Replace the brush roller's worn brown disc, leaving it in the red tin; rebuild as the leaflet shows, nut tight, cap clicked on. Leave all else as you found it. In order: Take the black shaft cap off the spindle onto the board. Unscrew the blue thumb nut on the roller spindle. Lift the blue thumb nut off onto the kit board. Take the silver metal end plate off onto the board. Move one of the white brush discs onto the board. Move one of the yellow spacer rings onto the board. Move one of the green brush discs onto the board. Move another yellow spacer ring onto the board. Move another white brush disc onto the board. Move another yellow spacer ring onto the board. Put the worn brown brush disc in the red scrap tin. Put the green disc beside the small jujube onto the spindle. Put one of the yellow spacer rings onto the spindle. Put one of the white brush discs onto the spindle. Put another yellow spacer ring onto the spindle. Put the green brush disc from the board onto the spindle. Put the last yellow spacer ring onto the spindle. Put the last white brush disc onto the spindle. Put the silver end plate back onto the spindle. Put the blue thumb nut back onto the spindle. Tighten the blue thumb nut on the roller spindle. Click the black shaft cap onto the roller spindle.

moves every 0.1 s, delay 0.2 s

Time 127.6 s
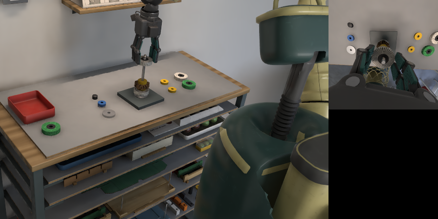C531 R501643575500600500589500546055e615555549

R502478500e505497496
R506480503e509497498
R519486509e519497500
R531493513e529498503
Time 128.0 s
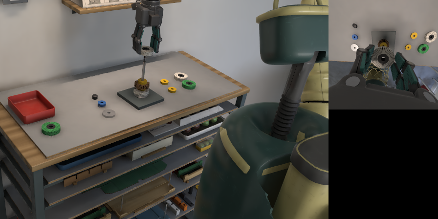C531 R501634575500600500589500546055e616554547

R541497515e538499505
R545498517e541500505
R546499518e543502504
R546500518e542503504
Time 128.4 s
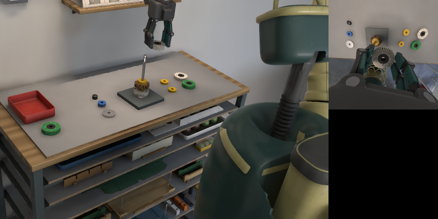C531 R516630580500600500589500546055e633553548

R546500519e541504503
R544499519e539506503
R544500519e538507502
R542502517e537508502
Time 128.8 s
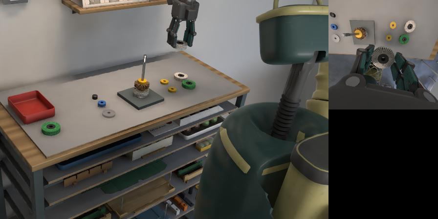C531 R534630587499600500589501546055e647554549

R537510514e531509503
R528519512e523509505
R518529508e514509507
R510537504e506509509
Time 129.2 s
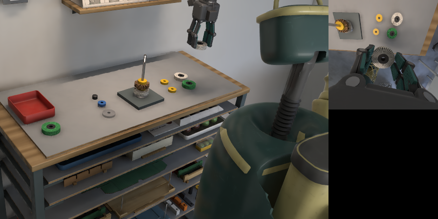C531 R552632593499600500589501546055e663558550

R504544501e500509511
R500548500e496510513
R500550500e494510515
R501549500e494510514
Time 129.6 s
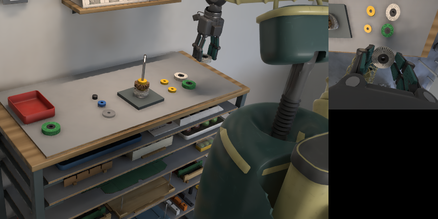C531 R558650596500600500589500546055e666563555

R501544500e493509513
R500537499e493508511
R499528499e493506509
R499521499e494505506
